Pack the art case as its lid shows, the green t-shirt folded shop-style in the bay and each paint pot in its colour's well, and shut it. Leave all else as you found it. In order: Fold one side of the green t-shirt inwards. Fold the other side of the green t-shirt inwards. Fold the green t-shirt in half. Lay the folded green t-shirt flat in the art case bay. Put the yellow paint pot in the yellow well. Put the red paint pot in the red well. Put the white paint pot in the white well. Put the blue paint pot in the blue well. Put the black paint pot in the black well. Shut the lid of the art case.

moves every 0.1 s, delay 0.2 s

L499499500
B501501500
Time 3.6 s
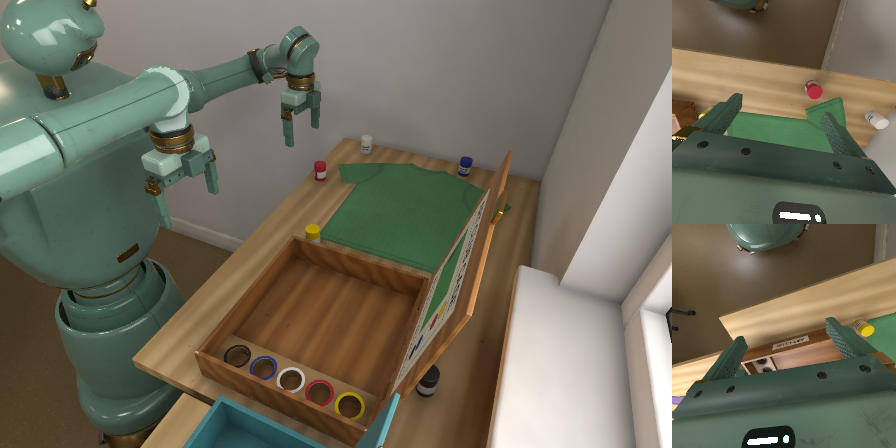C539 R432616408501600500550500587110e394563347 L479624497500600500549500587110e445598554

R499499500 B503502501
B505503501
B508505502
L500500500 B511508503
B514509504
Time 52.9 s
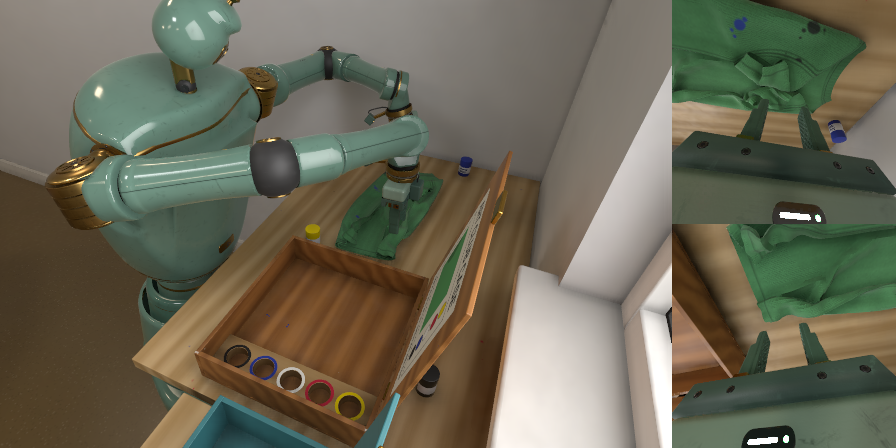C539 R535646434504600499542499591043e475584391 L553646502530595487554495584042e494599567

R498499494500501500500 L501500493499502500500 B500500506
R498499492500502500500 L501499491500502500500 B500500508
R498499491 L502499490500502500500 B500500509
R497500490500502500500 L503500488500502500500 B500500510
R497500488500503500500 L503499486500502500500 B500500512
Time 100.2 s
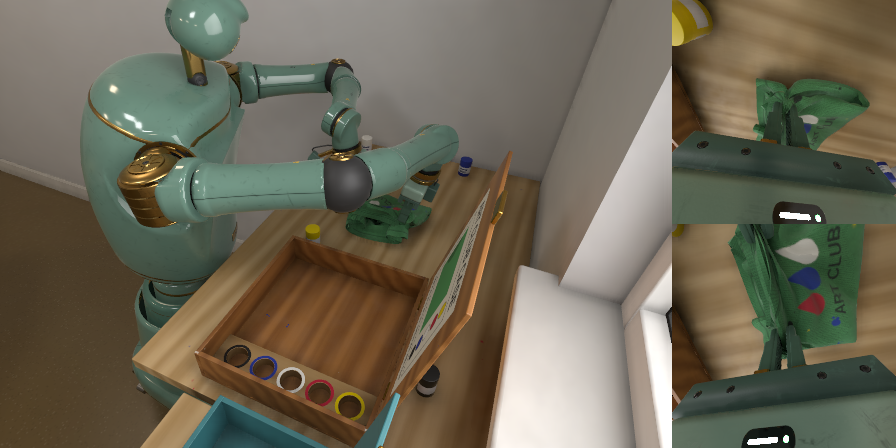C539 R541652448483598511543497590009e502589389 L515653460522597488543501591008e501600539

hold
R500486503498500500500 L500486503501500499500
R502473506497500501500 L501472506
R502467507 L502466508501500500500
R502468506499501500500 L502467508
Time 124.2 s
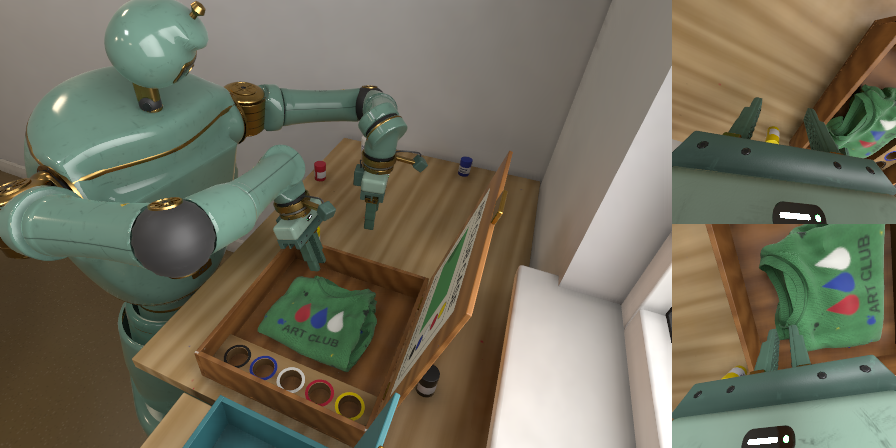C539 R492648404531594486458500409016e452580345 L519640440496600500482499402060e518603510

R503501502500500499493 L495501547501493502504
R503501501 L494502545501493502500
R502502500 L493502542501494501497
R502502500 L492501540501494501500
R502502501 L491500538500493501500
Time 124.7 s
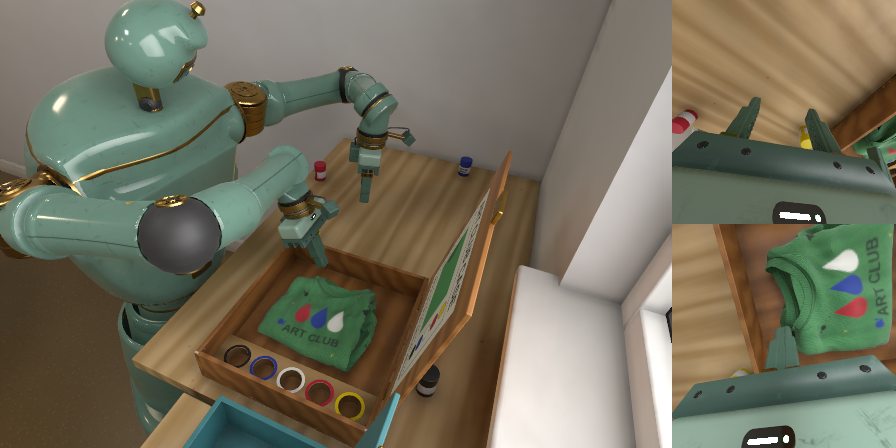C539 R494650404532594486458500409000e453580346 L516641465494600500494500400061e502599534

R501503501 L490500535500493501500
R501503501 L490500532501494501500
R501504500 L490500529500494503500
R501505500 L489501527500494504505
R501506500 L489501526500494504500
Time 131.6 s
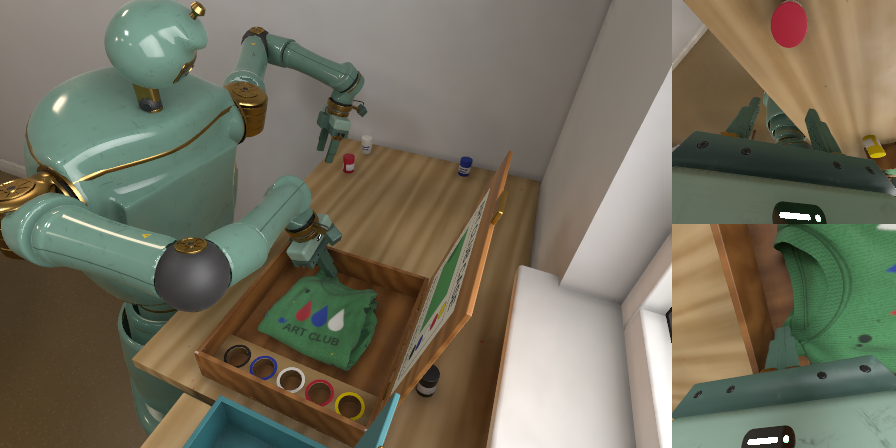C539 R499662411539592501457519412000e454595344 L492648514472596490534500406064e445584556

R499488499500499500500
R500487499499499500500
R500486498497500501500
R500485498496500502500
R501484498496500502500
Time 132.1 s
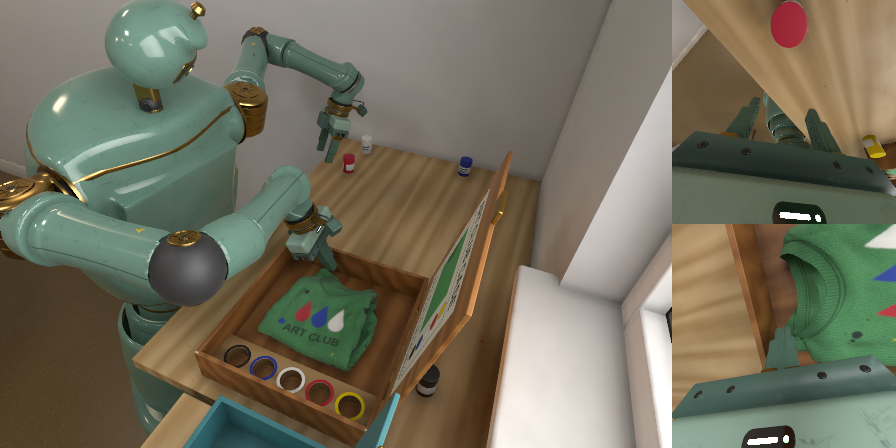C539 R499655410538592499458516411000e454590344 L492648514472596490534500406064e445584556

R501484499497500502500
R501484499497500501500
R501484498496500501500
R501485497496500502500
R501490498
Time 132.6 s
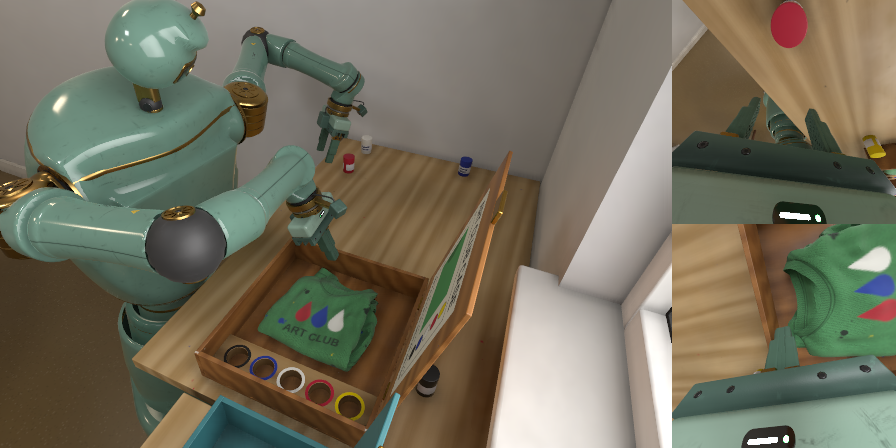C539 R500647409536593493458510410000e454583347 L492648514472596490534500406064e445584556

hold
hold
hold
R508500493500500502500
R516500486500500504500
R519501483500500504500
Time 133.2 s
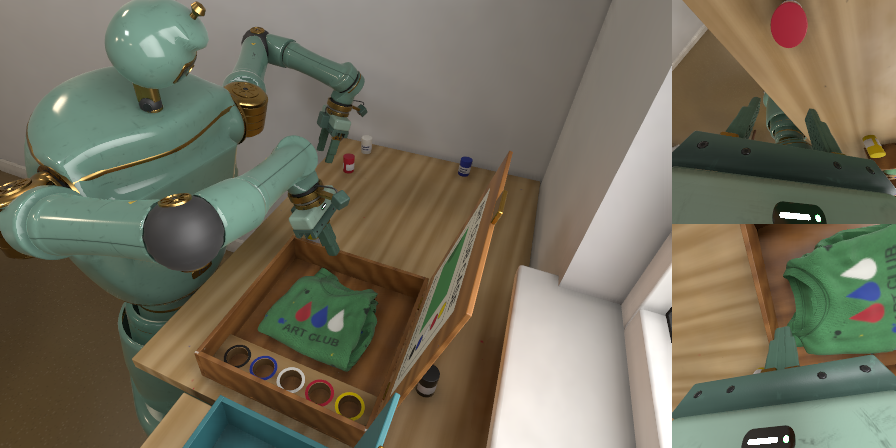C539 R501645408534594491458507410000e453581348 L492648514472596490534500406064e445584556

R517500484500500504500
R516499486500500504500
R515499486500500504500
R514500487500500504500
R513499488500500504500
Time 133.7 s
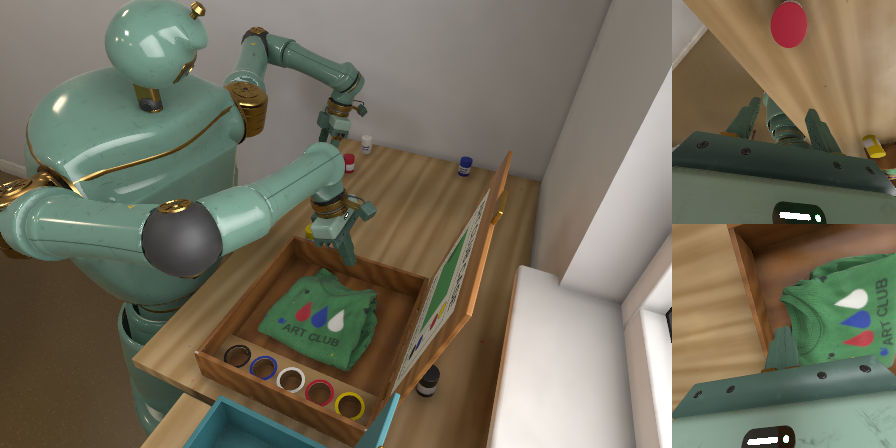C539 R510645400526596491457504410000e453582347 L492648514472596490534500406064e445584556

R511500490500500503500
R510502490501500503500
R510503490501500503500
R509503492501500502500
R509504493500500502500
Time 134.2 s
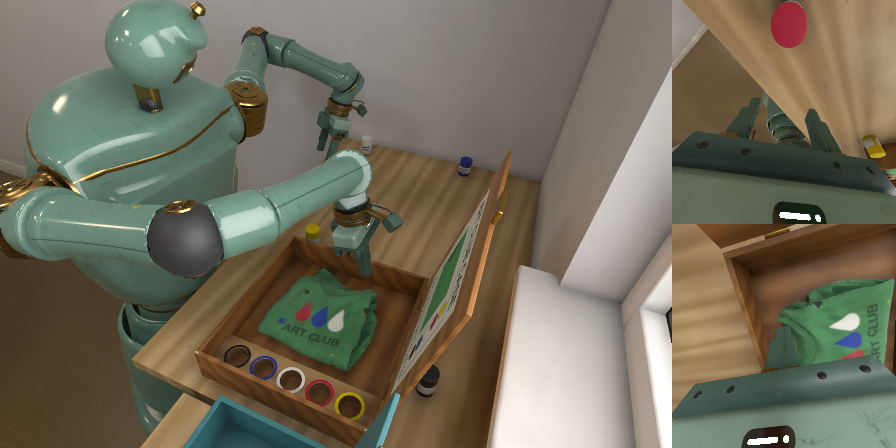C539 R517646393519598493457501410000e454584348 L492648514472596490534500406064e445584556

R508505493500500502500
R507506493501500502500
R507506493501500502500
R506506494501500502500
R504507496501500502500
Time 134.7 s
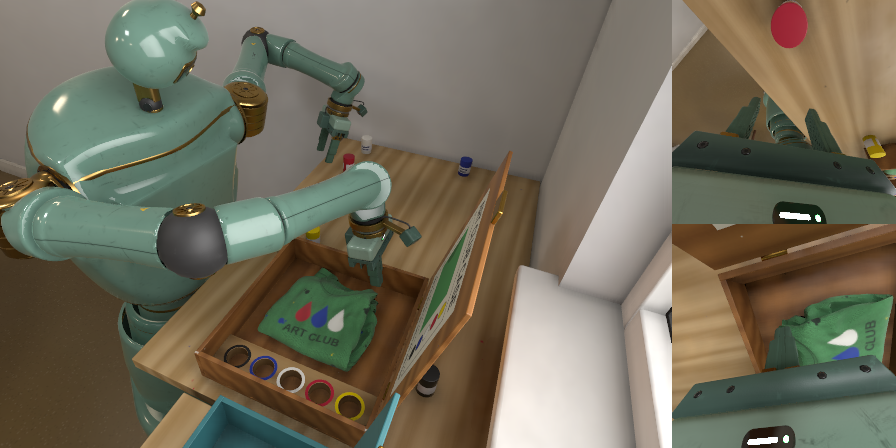C539 R522649389514599494457501410000e456587350 L492648514472596490534500406064e445584556

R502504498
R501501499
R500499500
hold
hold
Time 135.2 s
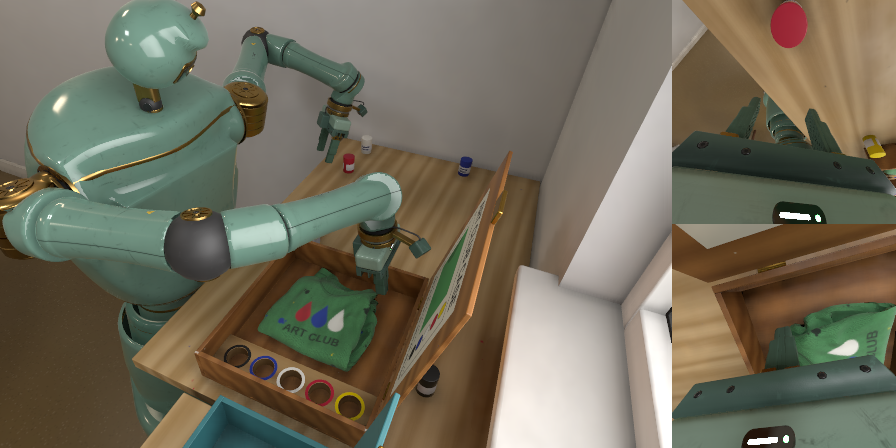C539 R523651388512599495457501410000e456588351 L492648514472596490534500406064e445584556

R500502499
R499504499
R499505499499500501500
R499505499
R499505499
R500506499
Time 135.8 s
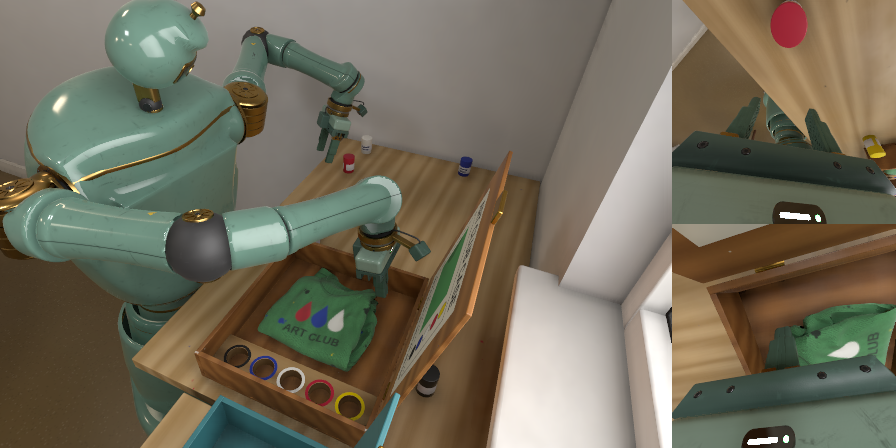C539 R523654388512599494457499410000e457590352 L492648514472596490534500406064e445584556

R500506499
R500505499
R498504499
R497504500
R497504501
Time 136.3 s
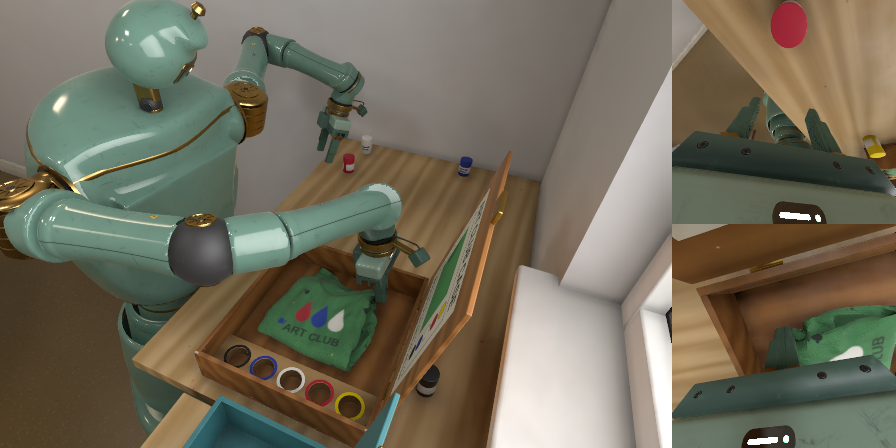C539 R523656387512599494457499410000e457591351 L492648514472596490534500406064e445584556

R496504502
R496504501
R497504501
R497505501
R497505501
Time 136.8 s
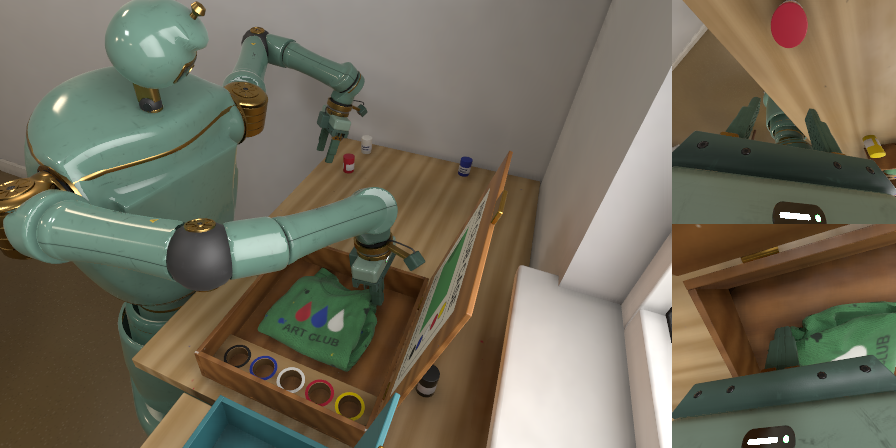C539 R521659388512599494457499410000e456593350 L492648514472596490534500406064e445584556

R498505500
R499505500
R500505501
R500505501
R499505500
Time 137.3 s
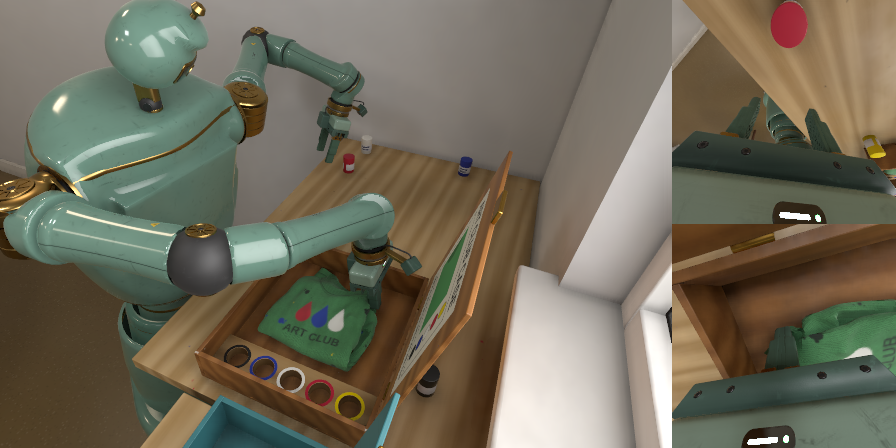C539 R521662388512599494457499410000e456594350 L492648514472596490534500406064e445584556

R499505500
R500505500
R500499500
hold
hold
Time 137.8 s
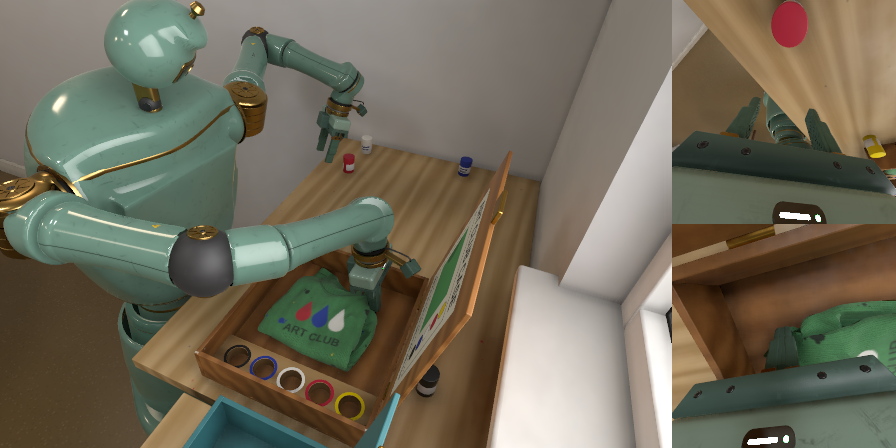C539 R521663388512599494457499410000e456595350 L492648514472596490534500406064e445584556

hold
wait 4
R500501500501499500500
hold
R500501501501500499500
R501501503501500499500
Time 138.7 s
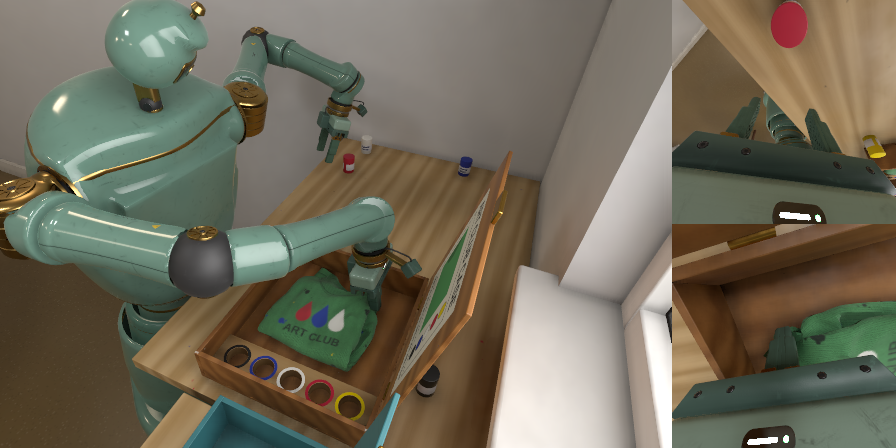C539 R521663388511599495458500409000e456595350 L492648514472596490534500406064e445584556

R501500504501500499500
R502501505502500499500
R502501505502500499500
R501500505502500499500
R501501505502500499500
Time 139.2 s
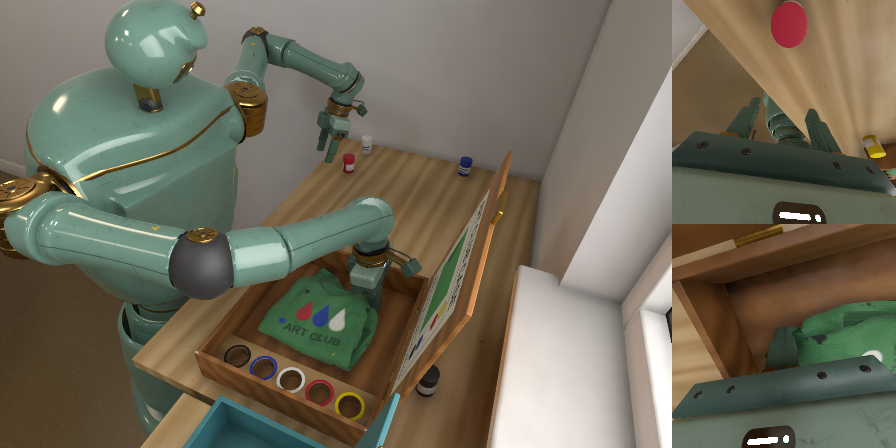C539 R522663390513599497458503409000e456596350 L492648514472596490534500406064e445584556

R502501505502500499500
R502500505502500499500
R502501505502500499500
R501501505502500499500
R501500505502500499500
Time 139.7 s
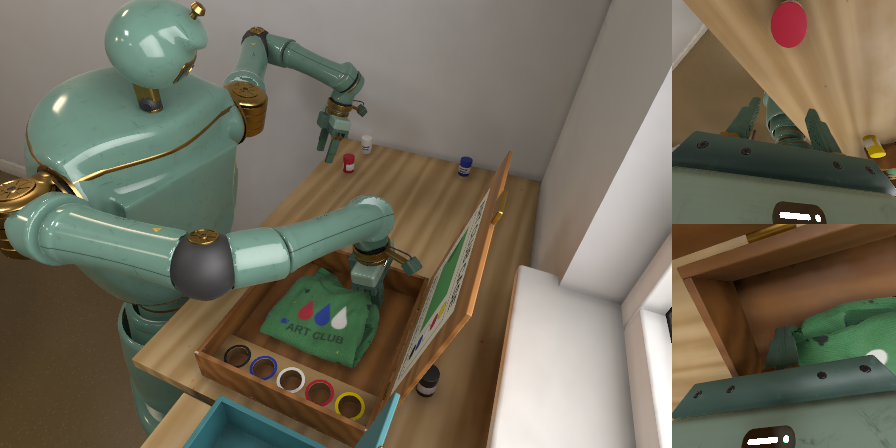C539 R523663392514599500458506410000e456597350 L492648514472596490534500406064e445584556

R502501505502500499500
R502501505502500499500
R501500505502500499500
R501500505
R501501505502500499500
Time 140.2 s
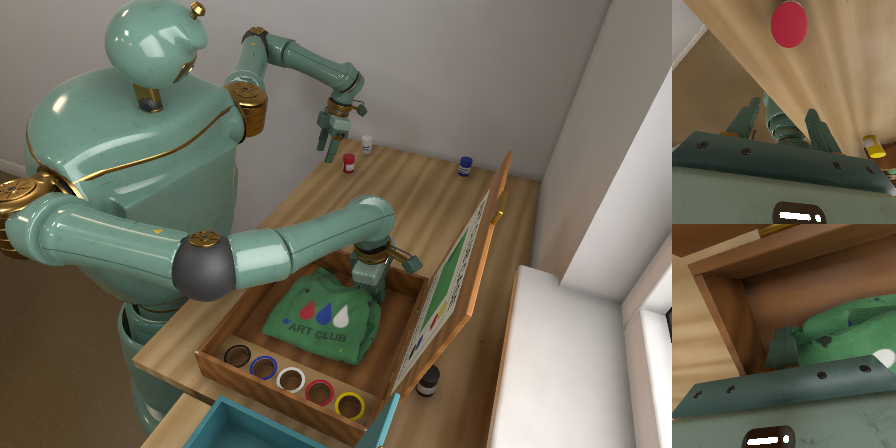C539 R524663395516599504458510410000e457598351 L492648514472596490534500406064e445584556

R502500505
R502500504502500499500
R502500504502500499500
R501500503
hold
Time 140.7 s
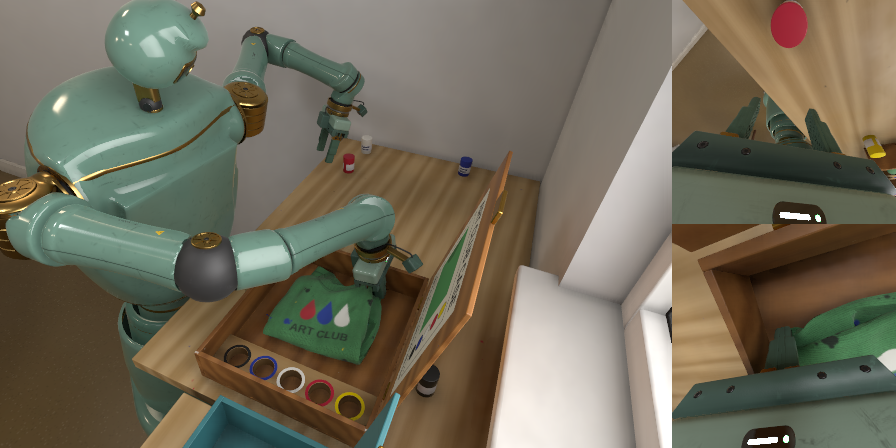C539 R525663397517598507458513410000e457599351 L492648514472596490534500406064e445584556

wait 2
R500499500
R501495500
R501490499
R500487499500500499500
R500487499
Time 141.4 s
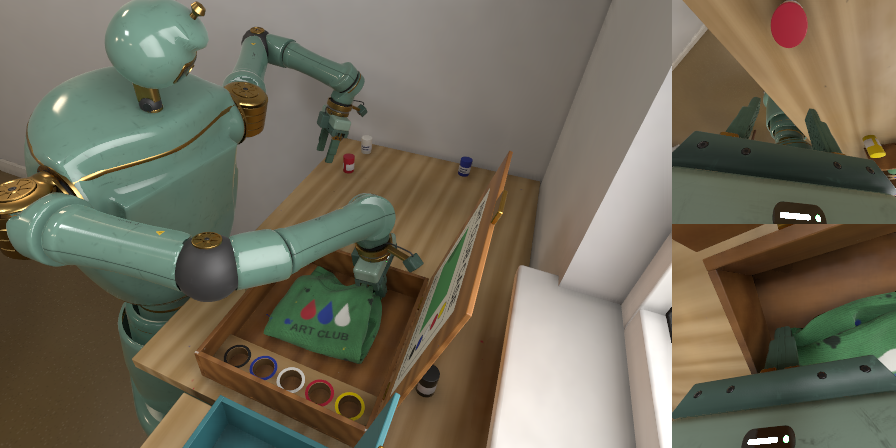C539 R525661397517598507458514410000e457598352 L492648514472596490534500406064e445584556

R499486499499500499500
R498485499497500499500
R497484499496500499500
R497483500497500500500
R496482501497500499500
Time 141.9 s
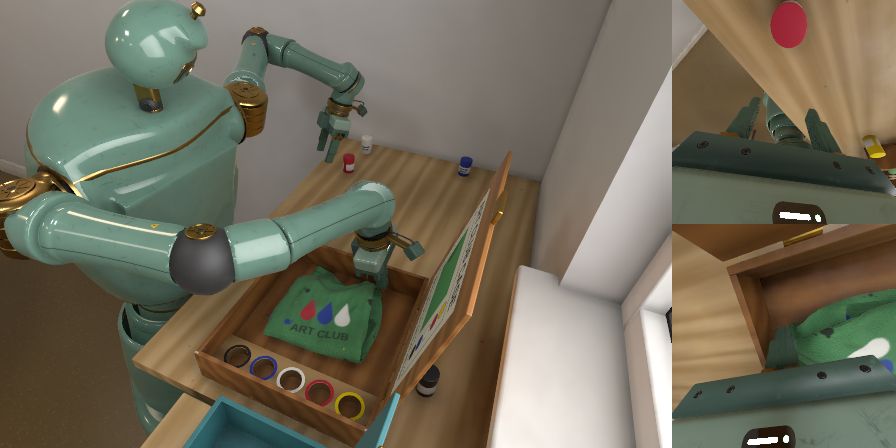C539 R525654397519598504458512410000e456592351 L492648514472596490534500406064e445584556

R495482501496500499500
R494482500496500499500
R494482500497501500500
R496488500498501500500
hold
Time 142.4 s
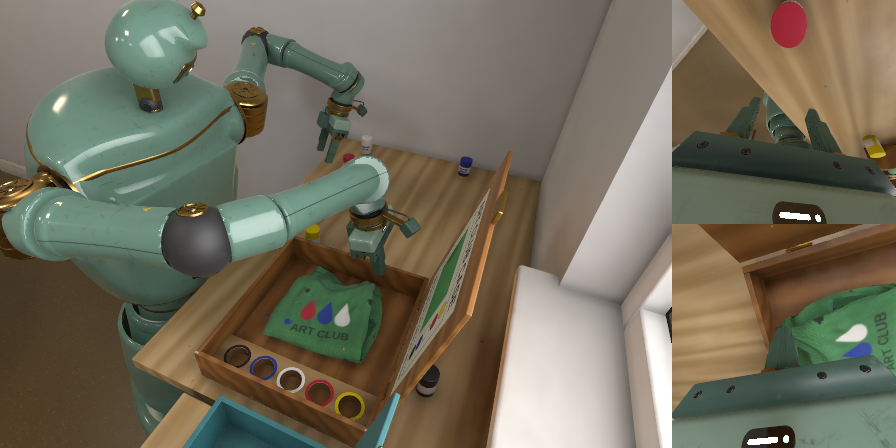C539 R522645397521598498458507409000e456584351 L492648514472596490534500406064e445584556

hold
hold
R494497505500495499514 L502499501501499498500
R488494510499490499510 L505500503502498496500
R485493512498488499500 L506499503502498496500
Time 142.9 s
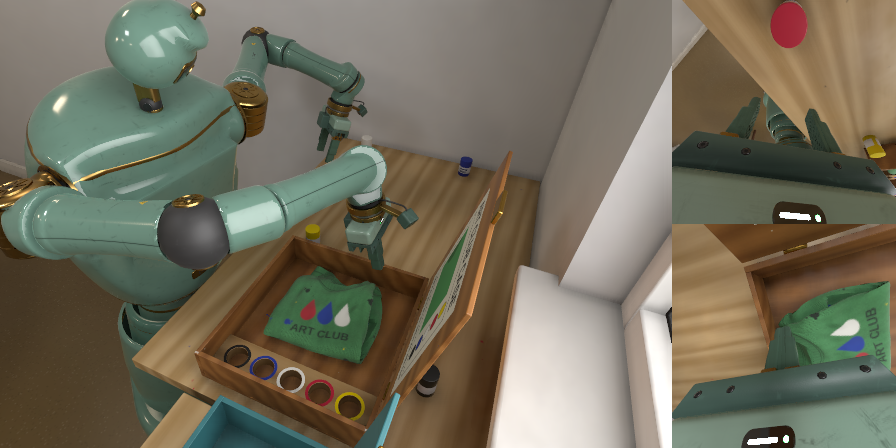C539 R521643397521598496458506409000e455583351 L492648514473596490534500406064e445584556

R485494514499488499505 L506499504502498496500
R486495514499489499500 L506499504502498495500
R486495513499489499505 L506500503502498495500
R486495513499489499500 L506499503502498496500
R487497514498489499505 L506499504502499496503
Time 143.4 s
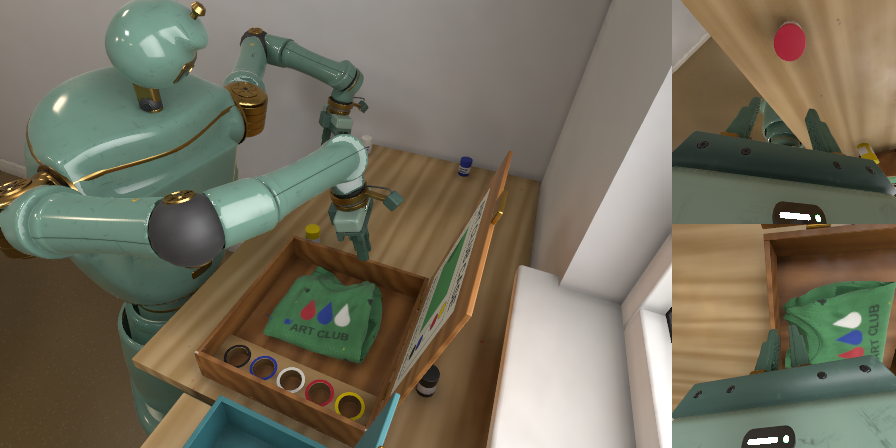C539 R514640404524597499479504402020e454580349 L496648516481598493538500407064e444585556

R487498515498488499500 L506499505502499495500
R486498515499488499505 L506499505502498495496
R486498515499489499500 L506499504502498496500
R486499515499489499504 L506499503502498496497
R486500516500489499500 L506499503502498495500
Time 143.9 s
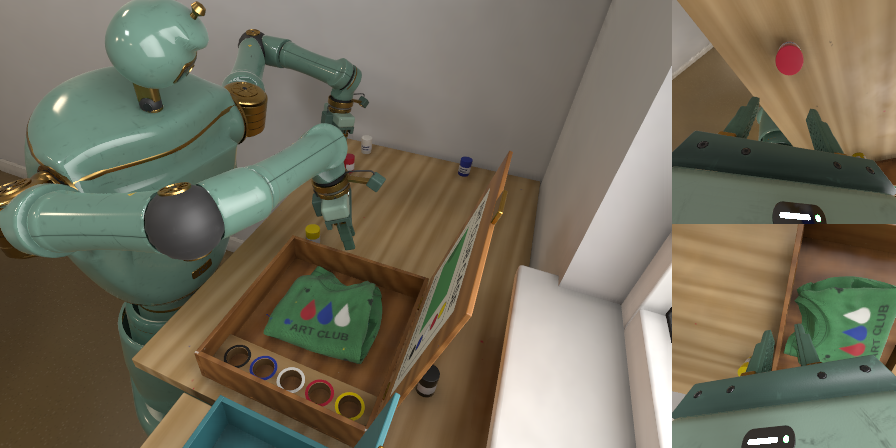C539 R506638412526597502501501400030e454578350 L499647518489599496541501409062e442586556

R486501516500488499505 L506499504502498495500
R487502516500488500500 L506499504502498496500
R487502517501488500504 L506500504502498496500e499505501
R487502518501488499500 L506500504503498495503
R487502518500488499504 L506499503502498495500
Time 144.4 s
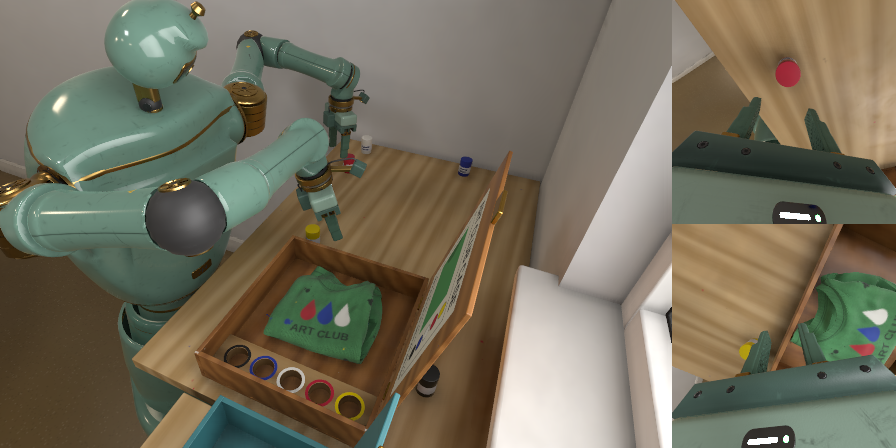C539 R499639422527596508525501403043e454578352 L503647520498600500545501411062e441588556

R487504518500487500500 L506499503502498496497
R487505518501488500505 L506499504502498496495
R487506518501488499500 L506499504502499496500
R487506518500488499504 L506499504502498495505
R487507518500488500500 L506499503502498495500
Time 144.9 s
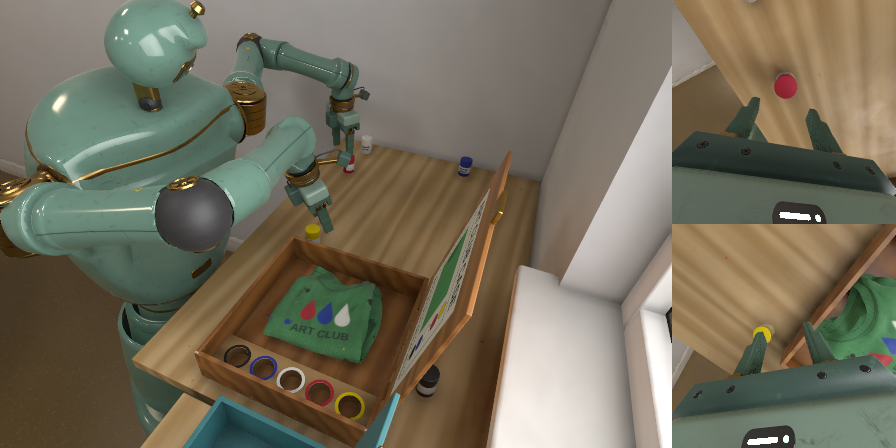C539 R492641431526596514545501411052e456579355 L506647522505600504548501412065e441589556

R488506518501489500500 L505499503502498496514
R493504511501493499500 L503499502
L501499501501500499486
hold
hold
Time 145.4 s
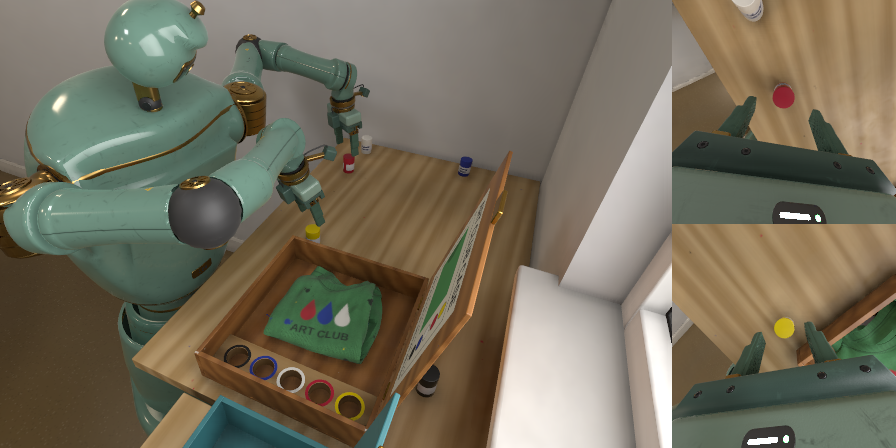C539 R487644439524595519560500420056e457581359 L509647524511599507550500413061e440589556

hold
hold
R500505500500500500503 L500504500
R500511500 L501509501500500500496e500508500
R500513500500500500495 L501510501
R500512499499500500493 L501509501
